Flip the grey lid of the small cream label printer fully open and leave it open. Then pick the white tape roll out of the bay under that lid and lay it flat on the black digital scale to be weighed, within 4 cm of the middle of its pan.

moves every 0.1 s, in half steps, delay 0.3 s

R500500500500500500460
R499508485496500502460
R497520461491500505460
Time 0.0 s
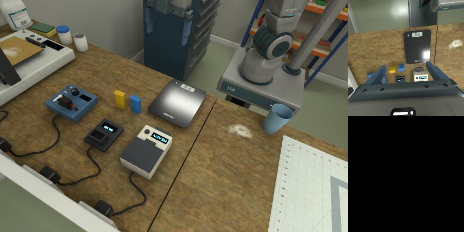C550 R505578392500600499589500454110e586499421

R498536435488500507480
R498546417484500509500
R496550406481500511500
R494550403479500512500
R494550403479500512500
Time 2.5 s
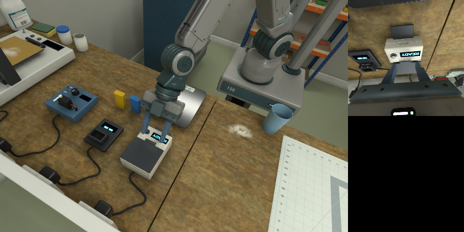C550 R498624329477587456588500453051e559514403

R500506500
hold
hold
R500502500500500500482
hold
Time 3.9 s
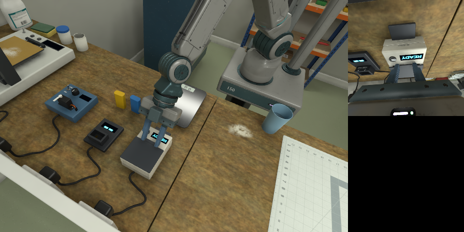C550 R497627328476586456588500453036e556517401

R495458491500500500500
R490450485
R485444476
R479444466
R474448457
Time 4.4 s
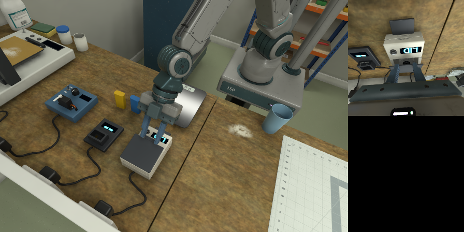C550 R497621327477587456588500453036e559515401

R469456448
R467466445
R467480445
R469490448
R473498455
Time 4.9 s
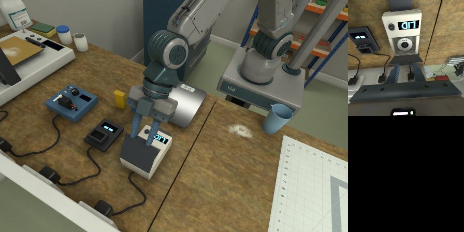C550 R491608316477587456589500453036e561515397

R478502464
R487504475
R492502486498500501523
hold
hold
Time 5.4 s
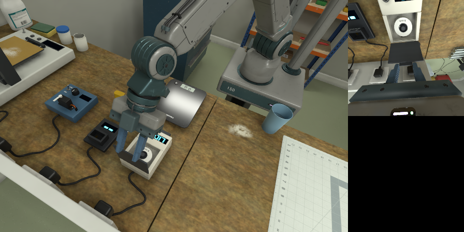C550 R485606305477587456588500453036e557522388

R500500500
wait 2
R507484512502510499500
R513472527504518498500
R524480544504526495500
R526502552506532494500
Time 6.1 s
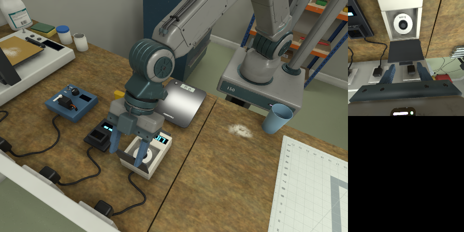C550 R484606304477587456588500453059e557523387

R525520546506534494500
R521528534506534494500
R516536525506534494500
R512540518506534494500
R513544516506534494500
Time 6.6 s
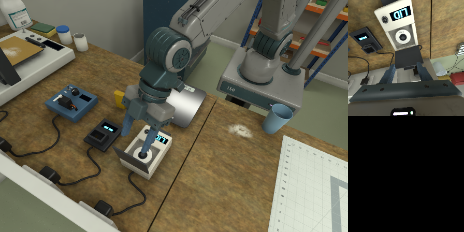C550 R489604314471589465575499434059e567516388

R511546512504534495500
R507548508503536494500
R502548504506534494500
R497544499506530494500
R496536497504524495500
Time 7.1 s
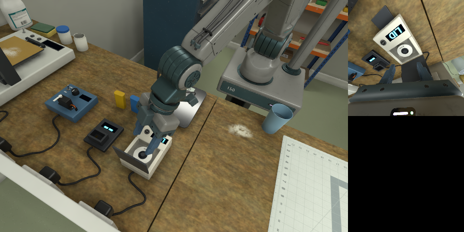C550 R493615319467592479551499414059e572518379

R498522501501514497500
hold
hold
hold
R501508497
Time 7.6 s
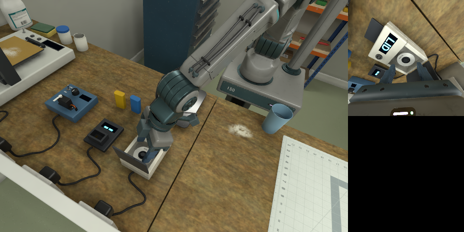C550 R493625319467594490529500404059e573525370

R500516496
R498522496
R497522499
R496520500
R496518500
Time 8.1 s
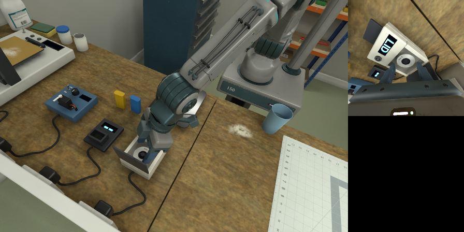C550 R493627319467594490529500404059e572526369

R497512499
R498508501
hold
hold
R500500500500500500491
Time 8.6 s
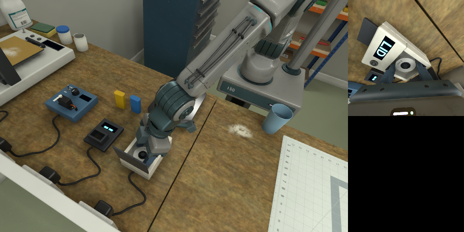C550 R492632318467594490529500404059e571528368

hold
R500500500500500500495
hold
R500500500500500500494
hold
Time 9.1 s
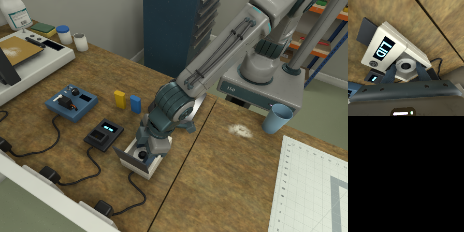C550 R492632319467594490529500404054e570529368

hold
R500478500
R500454500
R503438505
R508442518
R521458546
R535478577
R546492596
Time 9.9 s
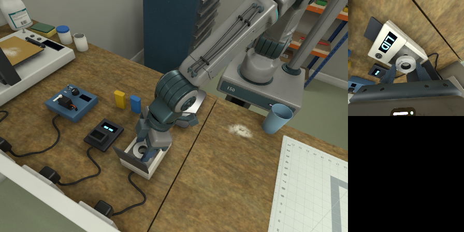C550 R492623319467594490529500404054e572525370

R548498604
R547502606
R548502608
R548502608
R549502606
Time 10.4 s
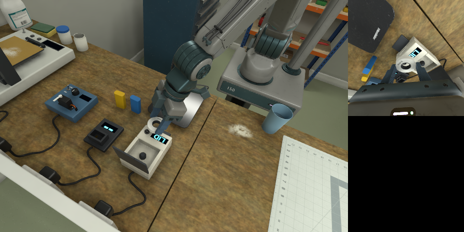C550 R502619341467594490529500404054e580512383

R548504604
R545510599
R536526578
R524544553
R512552526
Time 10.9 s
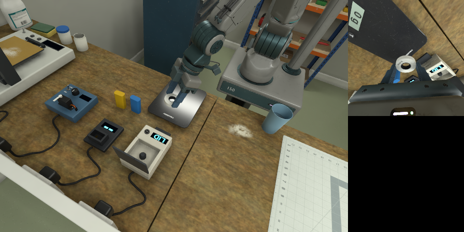C550 R514620369467594490529500404054e588502401

R503548510
R501530502
hold
hold
hold
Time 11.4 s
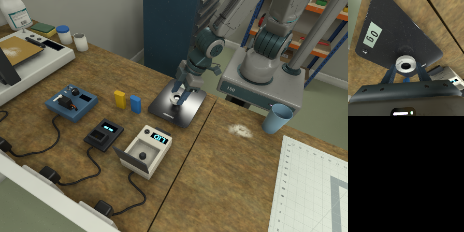C550 R518631379467594490529500404054e584502403

R499508498
R499518498
R500520500
R500514500
R500508500
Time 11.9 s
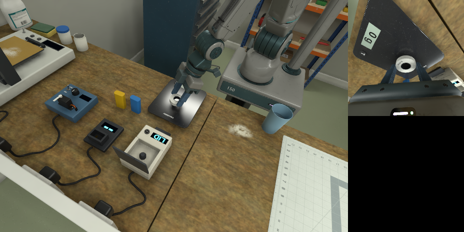C550 R518632379467594490529500404054e583503402

R500504500499500498526
R500502500
R500500500500500500500
hold
hold
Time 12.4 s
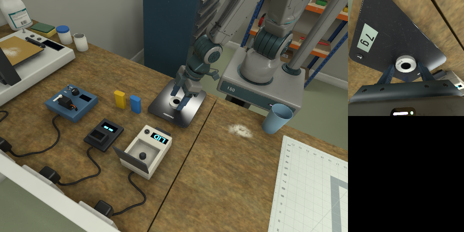C550 R518635378468594490529500404078e580505401

hold
R501476502500500500531
R504448503
R514426504
R522418506
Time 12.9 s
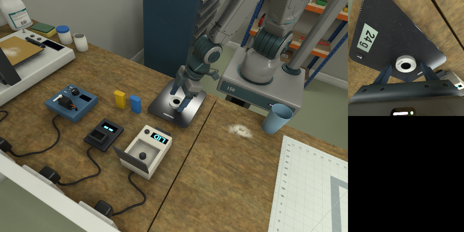C550 R518635379468594490529500404085e580505401

R530414509
R536414512
R532428512
R523448508
R513472502
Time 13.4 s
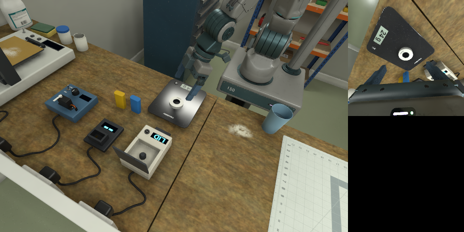C550 R523615380467594490529500404110e596498413

R504490500
hold
hold
hold
hold
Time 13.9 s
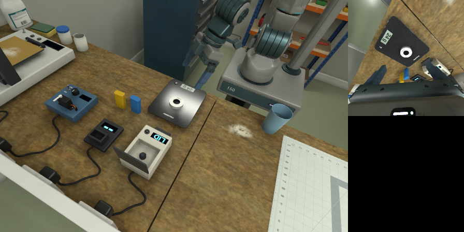C550 R528605382467594490529500404110e604496427

hold
hold
hold
hold
hold
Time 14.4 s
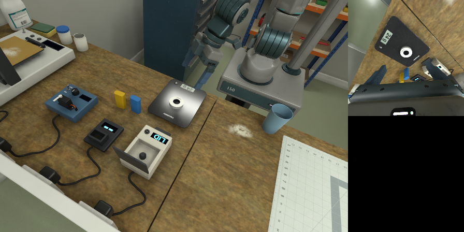C550 R528605382468594490529500404110e604496427

hold
hold
hold
